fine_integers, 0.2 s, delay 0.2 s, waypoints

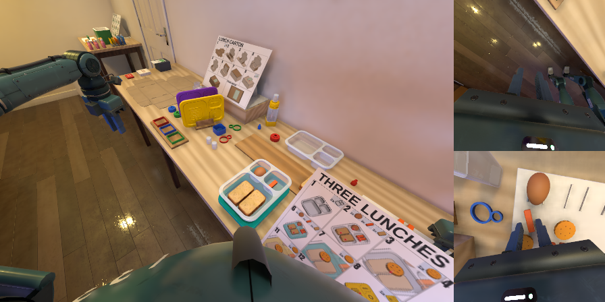R 286 -549 39, -20 9 -98, 41 91 0, 26. L 547 432 219, -1 0 -100, -30 -95 0, 26. Base. Head 6 45. Camera 111 8 577, 71 7 -70, 10 -100 0
28623,-54929,3915,-6128,-28642,-661,2620,54707,43226,21859,-31040,4731,103,2551,0,0,0,985,7786

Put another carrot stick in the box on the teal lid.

28476,-54773,2966,-6137,-28678,-655,1194,54666,43255,21848,-31042,4730,98,2551,1,43,-9,982,7785
